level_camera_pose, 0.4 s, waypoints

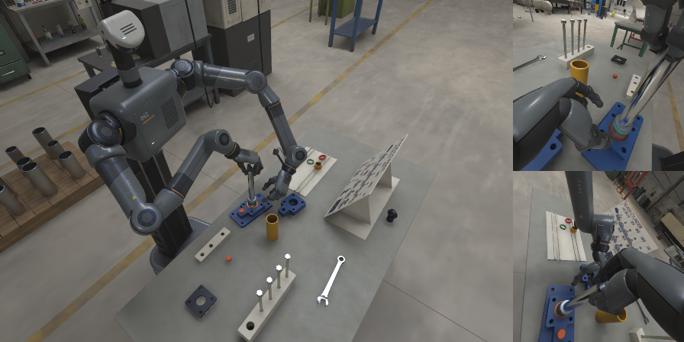R -72 814 820, -1 100 -1, 98 1 19, 15, tips 17 32 123, 25 62 124, 6 64 125, -14 42 57. L -13 955 816, -70 71 3, -6 -10 99, 32, tips 17 -13 124, 26 -79 125, 6 -44 75, -13 -40 66. Base. Camera 1839, -4 70 71, 100 6 0
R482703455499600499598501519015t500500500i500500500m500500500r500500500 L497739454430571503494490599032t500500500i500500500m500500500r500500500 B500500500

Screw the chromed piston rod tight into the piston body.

R482703455498600499598502519000t503531486i499484494m500483493 L483752455430571502493490599032
